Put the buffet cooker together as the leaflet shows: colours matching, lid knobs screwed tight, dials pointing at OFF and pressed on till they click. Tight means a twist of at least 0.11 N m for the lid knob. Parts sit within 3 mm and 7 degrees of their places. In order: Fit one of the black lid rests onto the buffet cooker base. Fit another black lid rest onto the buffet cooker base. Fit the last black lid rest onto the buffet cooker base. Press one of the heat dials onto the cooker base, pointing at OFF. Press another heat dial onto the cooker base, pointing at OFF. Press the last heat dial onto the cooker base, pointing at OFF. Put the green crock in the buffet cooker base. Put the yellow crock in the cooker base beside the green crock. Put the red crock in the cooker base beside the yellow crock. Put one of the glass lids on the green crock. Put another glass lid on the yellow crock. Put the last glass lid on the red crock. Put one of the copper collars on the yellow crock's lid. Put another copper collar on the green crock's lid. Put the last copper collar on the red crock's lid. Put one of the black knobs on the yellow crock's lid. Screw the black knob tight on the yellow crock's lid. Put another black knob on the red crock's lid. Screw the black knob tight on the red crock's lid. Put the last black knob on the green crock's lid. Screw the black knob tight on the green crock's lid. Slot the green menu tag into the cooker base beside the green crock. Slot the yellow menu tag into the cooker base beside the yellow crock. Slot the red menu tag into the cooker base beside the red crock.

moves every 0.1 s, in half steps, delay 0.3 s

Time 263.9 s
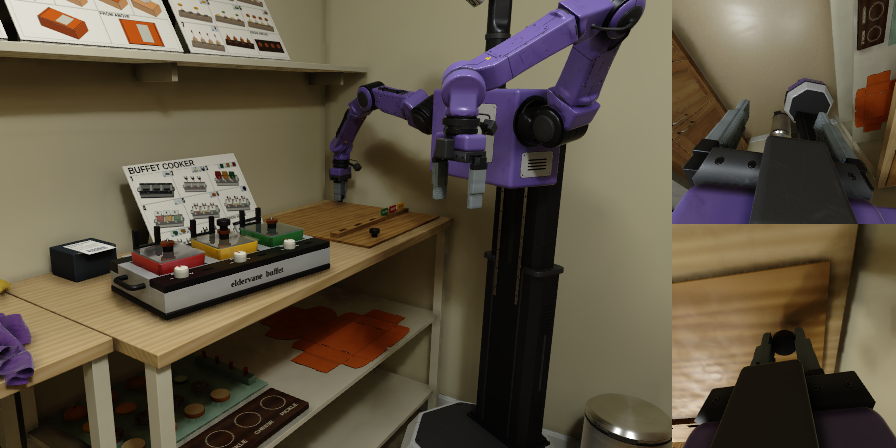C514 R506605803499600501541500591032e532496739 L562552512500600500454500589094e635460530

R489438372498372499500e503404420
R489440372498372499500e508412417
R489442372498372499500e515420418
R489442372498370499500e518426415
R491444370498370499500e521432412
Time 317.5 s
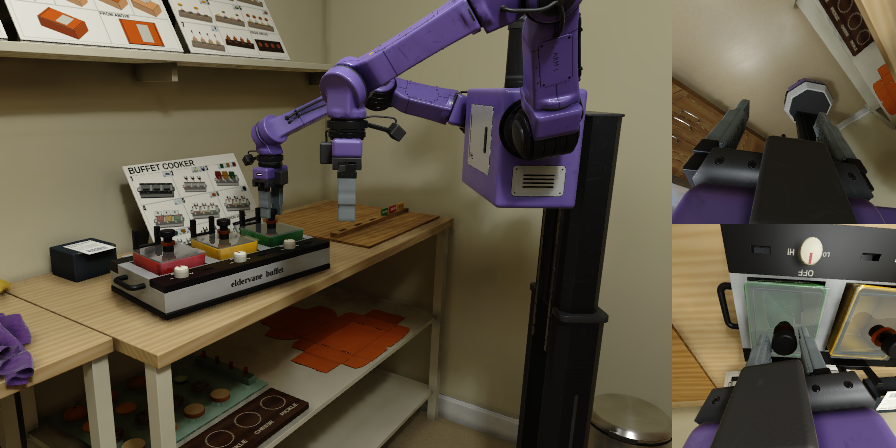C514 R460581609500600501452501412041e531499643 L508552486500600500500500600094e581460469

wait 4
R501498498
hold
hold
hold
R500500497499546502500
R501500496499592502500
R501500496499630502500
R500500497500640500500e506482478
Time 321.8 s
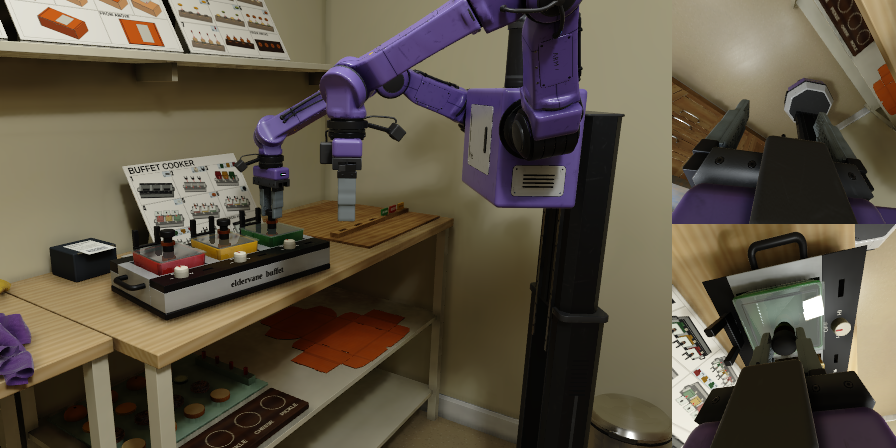C514 R460582608500600501573501432044e536491613 L508552486500600500500500600094e581460469

R500500500500426500500
R502500501500382500500
R502500501500356500500
R502498501500348500500
R500498500500346500500
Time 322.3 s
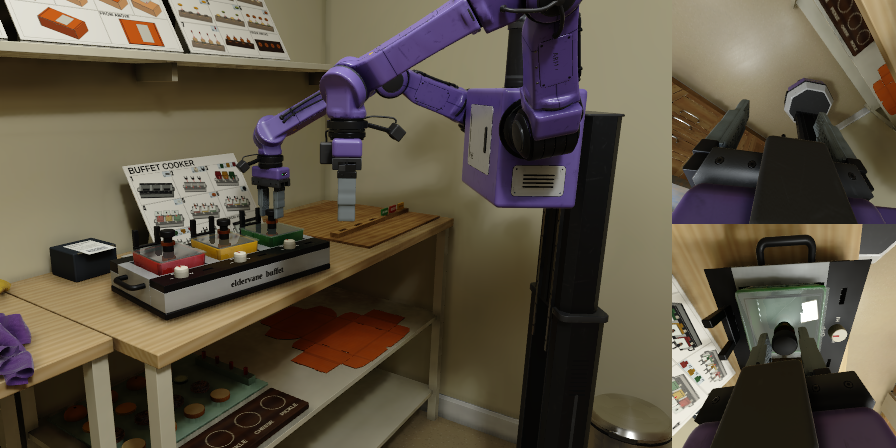C514 R460582608500600500591500458041e535491615 L508552486500600500500500600094e581460469

R500498500500346500500
R500500500498348499500
R500500500498348499500
R500500500498348499500
R500500500500346500500
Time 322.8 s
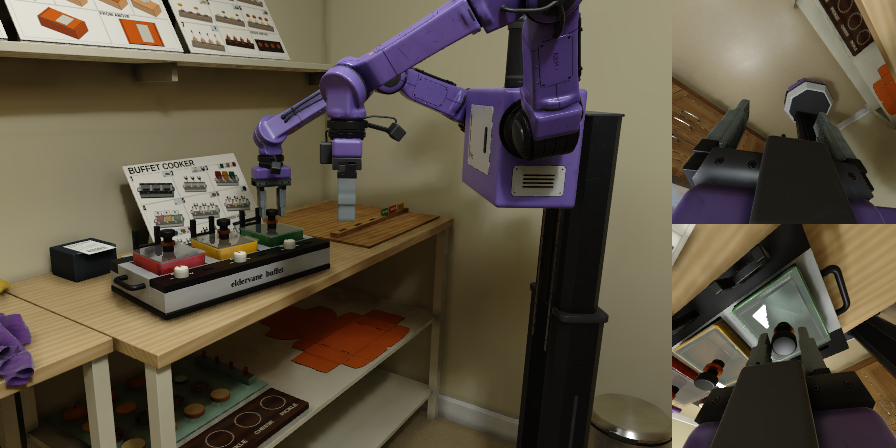C514 R460582608500600500578500562041e534489622 L508552486500600500500500600094e581460469

R500500500500346500500
R500500500500346500500
R500500500500348500500
R500500500500348500500e494514540
R500500500500348500500
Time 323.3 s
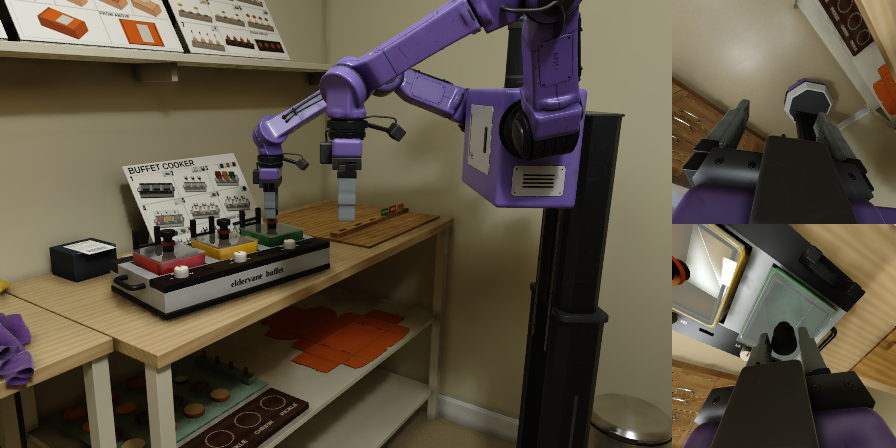C514 R460582608500600500479500598041e533491629 L508552486500600500500500600094e581460469

R502500501500346500500
R500500500500346500500
R500498500500346500500
R500500500500348500500
R500500500500348500500
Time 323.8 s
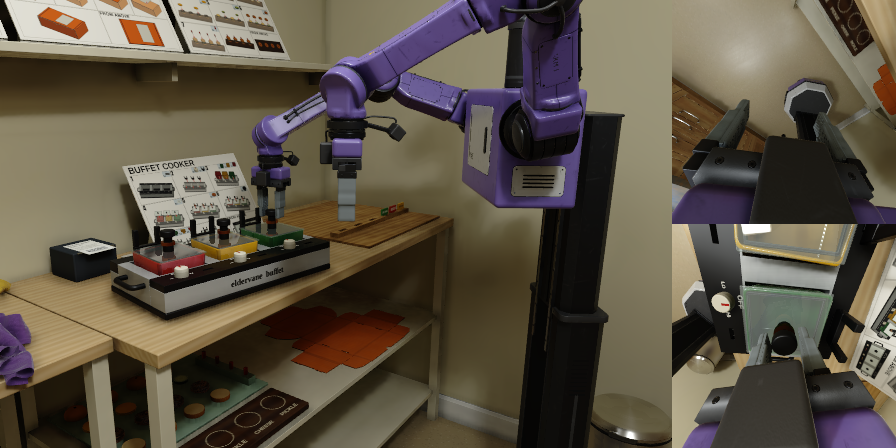C514 R460582608500600500403500525041e532494636 L508552486500600500500500600094e581460469

R500500500500348500500
R500500500500368500500
R500498500500406500500
R500500500500448500460
R500500500500478500500
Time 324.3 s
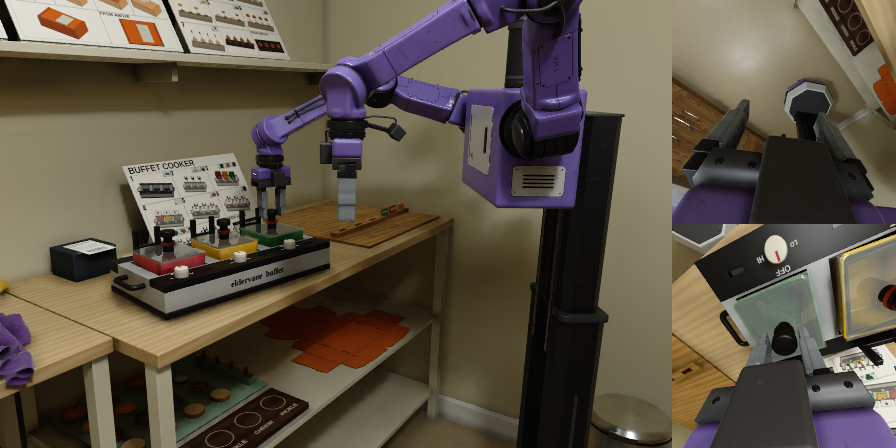C514 R460582608500600500433500426041e531498642 L508552486500600500500500600094e581460469

hold
hold
hold
R500500500500500500500
hold
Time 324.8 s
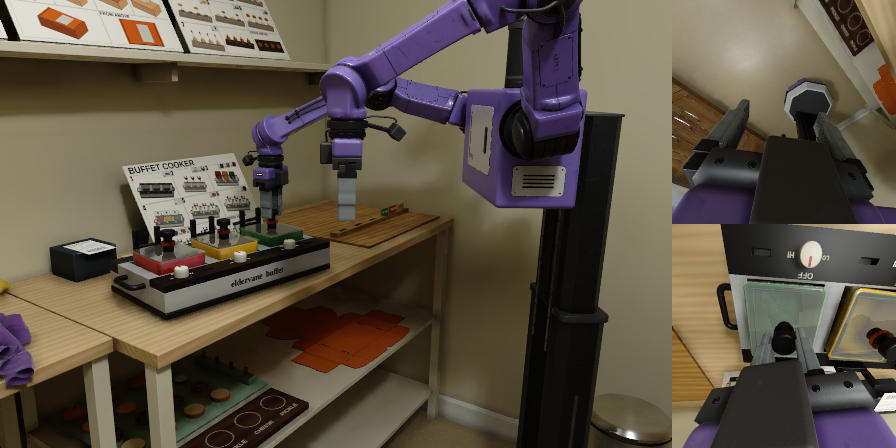C514 R460582608500600500452500412032e531499643 L508552486500600500500500600094e581460469

hold
R500500500500546500500e500500500
R500500500500592500500
R500500500500630500500
R500500500500640500500
R500500500500642500500
R500500500502642501500
R500500500502642501500
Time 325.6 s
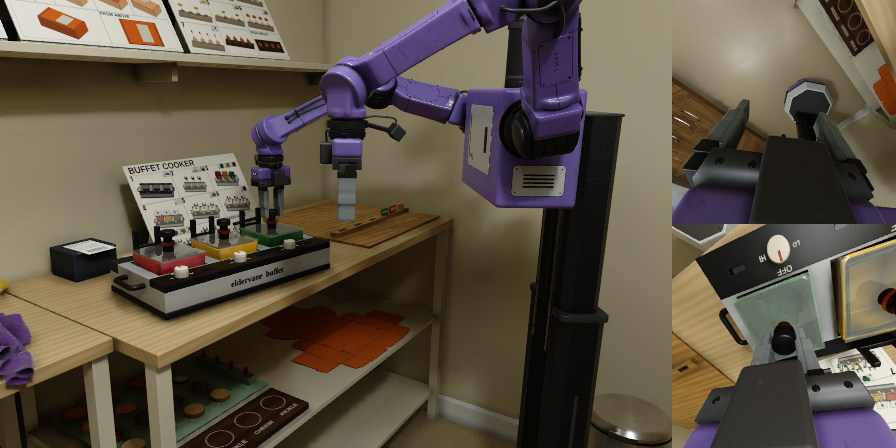C514 R460582608500600500411500455032e531497640 L508552486500600500500500600094e581460469

R502500501502642501500
R502500501502642501500
R500500500500642500500
R500500500500642500500
R500500500502644501500
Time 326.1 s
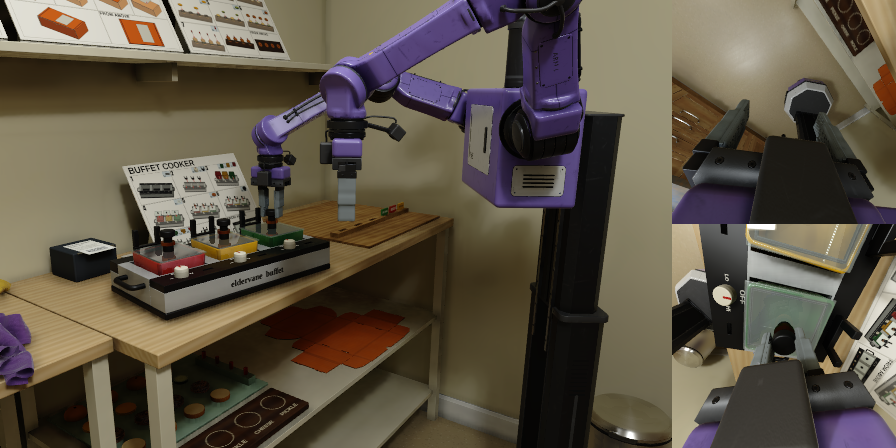C514 R460582608500600500416500554032e532492634 L508552486500600500500500600094e581460469

R500500500502644501500e504492471
R500500500502644501500
R500500500502642501500
R500500500500642500500
R502500501501642498500
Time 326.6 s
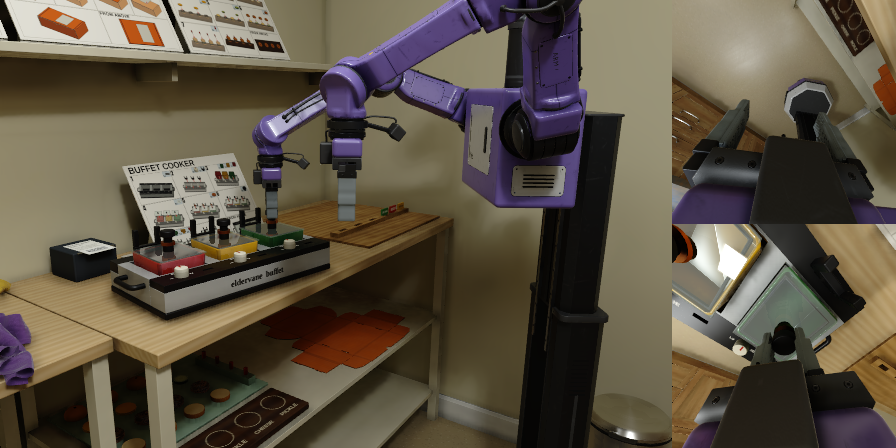C514 R460582608500600500503500600032e533490628 L508552486500600500500500600094e581460469

R502500501501642498500
R502500501503642500500
R500500500503642500500
R500500500503644500500
R500500500500644500500
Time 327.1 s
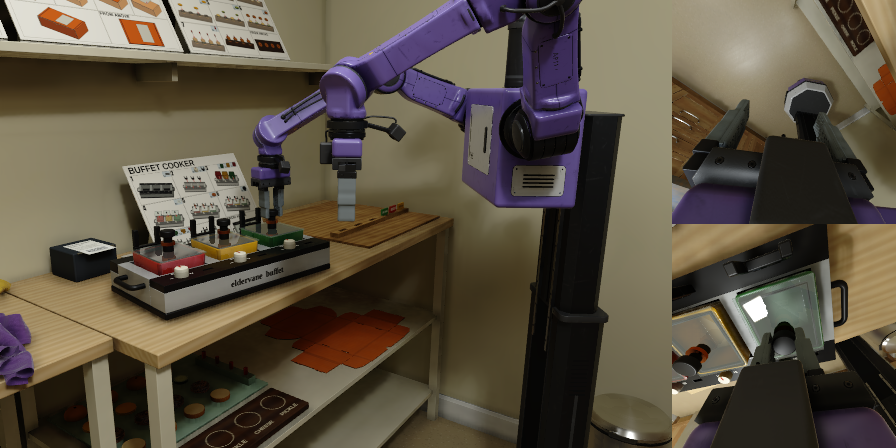C514 R460582608500600500587500549032e534490621 L508552486500600500500500600094e581460469

R500502500500642500500
R502502501500634500500
R502500501501596498500
R500500500501552498500
R500500500
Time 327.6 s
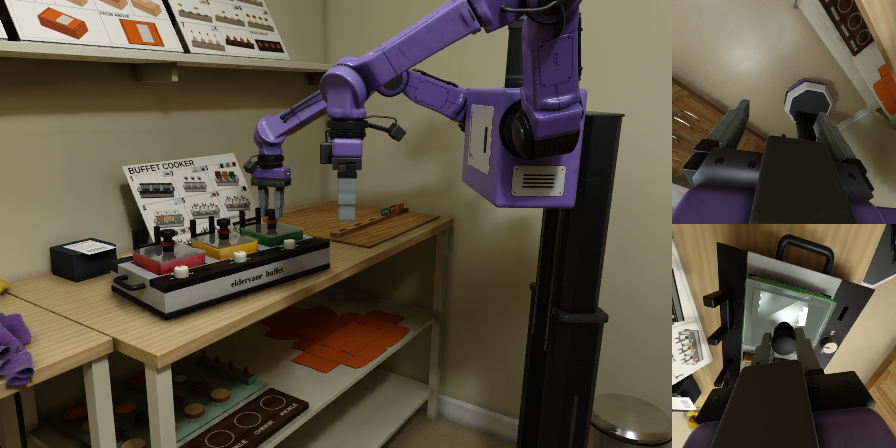C514 R460582608500600500587500450032e535490615 L508552486500600500500500600094e581460469

R500500500500504500500
hold
hold
hold
R500500500500500500514
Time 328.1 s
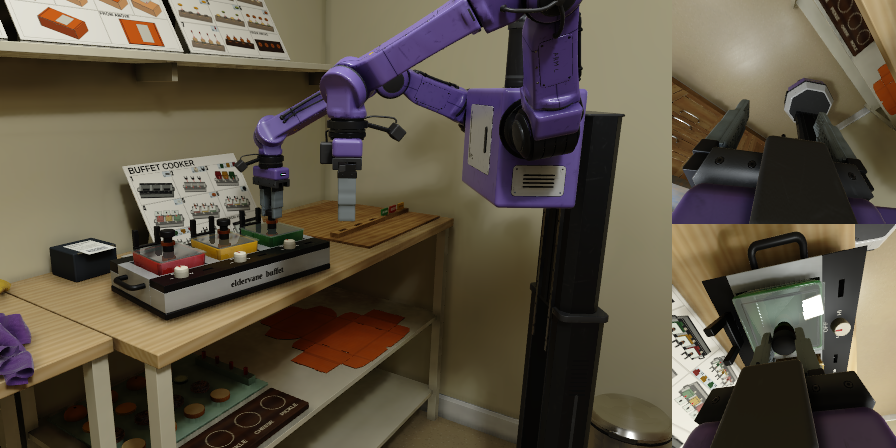C514 R460582608500600500573500432032e536491613 L508552486500600500500500600094e581460469

R500500500500500500509
hold
hold
R502500501500474500500
R502500501500426500500
R502500501501382498500
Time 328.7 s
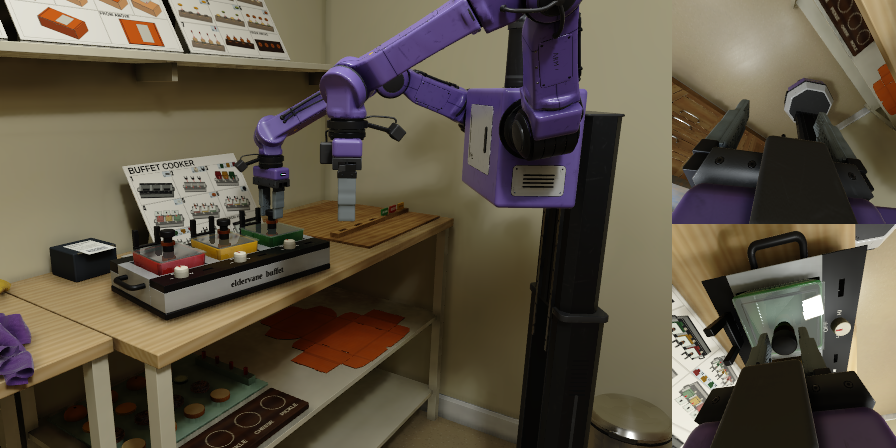C514 R460582608500600500573500432041e536491613 L508552486500600500500500600094e581460469

R500500500501356498500
R500500500498350499500
R500500500498348499500
R500500500498348499500
R500498500500346500500
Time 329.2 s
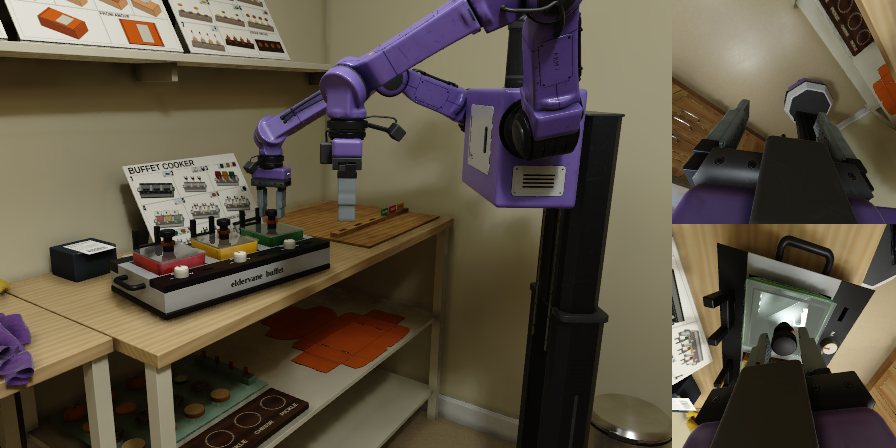C514 R460582608500600501599500490041e535490617 L508552486500600500500500600094e581460469

R500498500500346500500
R500500500500346500500
R500500500500348500500
R500500500500348500500
R500500500500348500500
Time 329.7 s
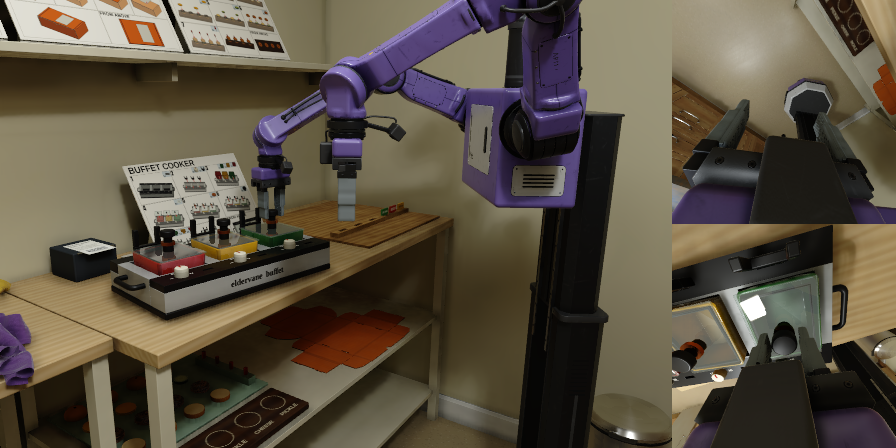C514 R460582608500600500553500585041e534490624 L508552486500600500500500600094e581460469

R502500501500346500500
R502500501501346498500
R500500500500346500500e492518540
R500500500500348500500
R500500500500348500500
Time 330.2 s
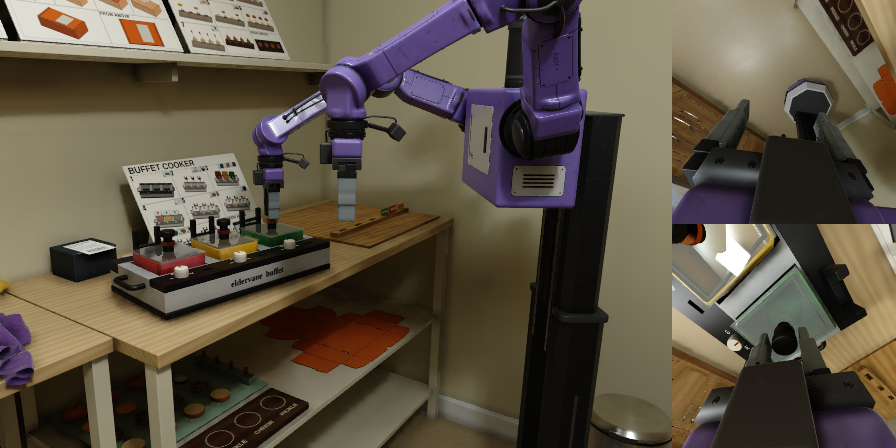C514 R460582608500600500448500586041e533491632 L508552486500600500500500600094e581460469

R500498500500348500500
R500500500501346498500
R500500500500348500500
R500500500500348500500
R500500500500368500500
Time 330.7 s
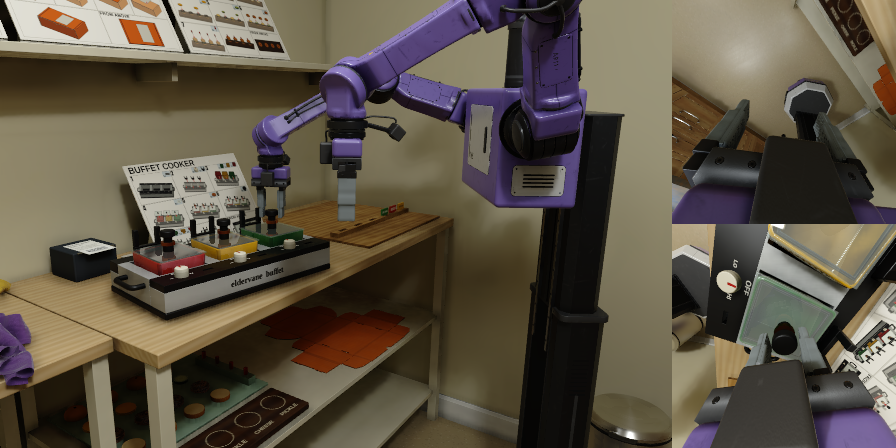C514 R460582608500600500400500492041e532495639 L508552486500600500500500600094e581460469

R500500500500406500500
R500500500500446500460
hold
hold
hold
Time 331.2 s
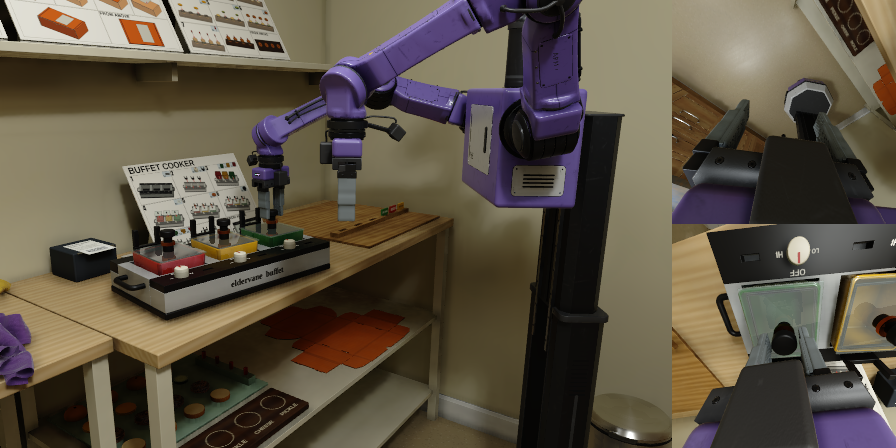C514 R460582608500600501447500415041e531498643 L508552486500600500500500600094e581460469

hold
hold
R500500500500548500500e498500496
R499500502500594500500
R499500502500632500500
R500500500500642500500
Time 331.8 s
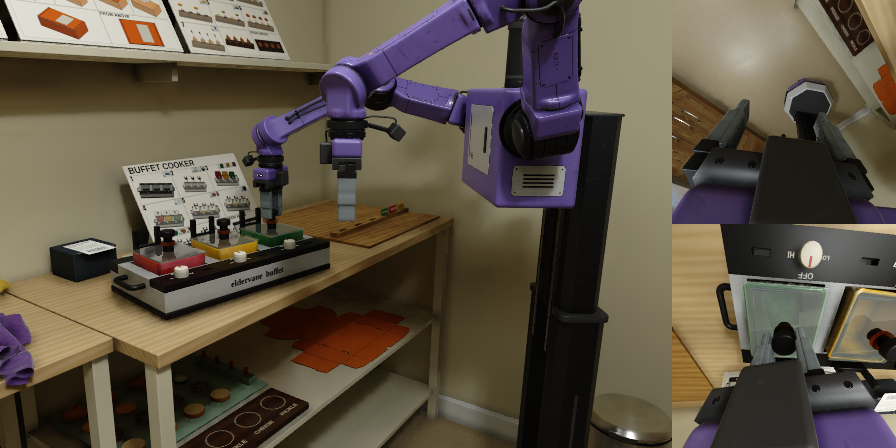C514 R460582608500600500448500414032e531498643 L508552486500600500500500600094e581460469

R500500500500646500500
R500500500500646500500
R500500500500648500500
R500500500502646501500
R500500500502646501500
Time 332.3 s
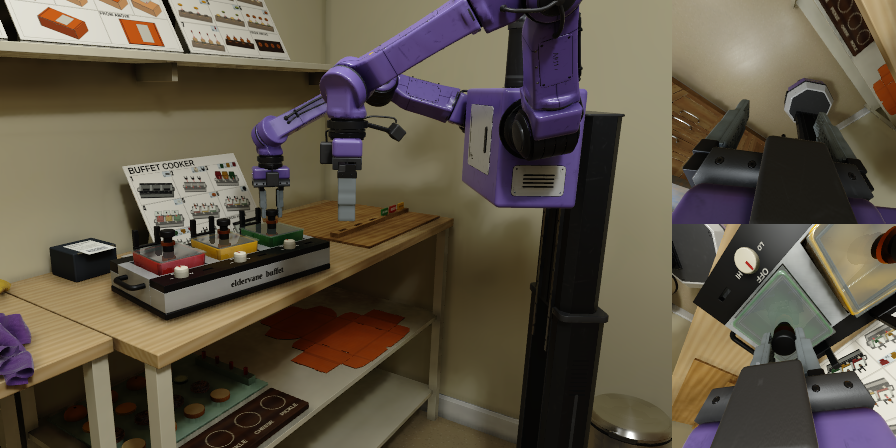C514 R460582608500600500400500497032e532495638 L508552486500600500500500600094e581460469

R502500501502646501500e505486473
R500500500502646501500
R500500500502646501500
R500500500500646500500
R500500500500646500500
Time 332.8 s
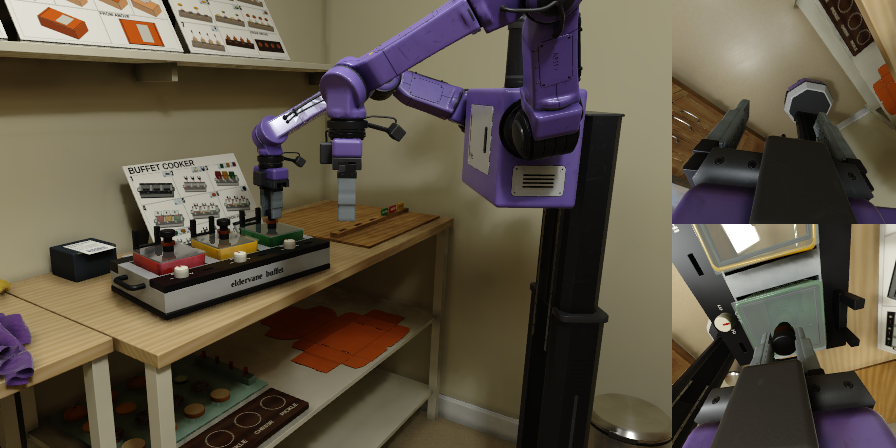C514 R460582608500600500449500586032e533491631 L508552486500600500500500600094e581460469

R500500500501646498500
R500500500503642500500
R500500500501616498500
R500500500502584501500
R500500500502558501500
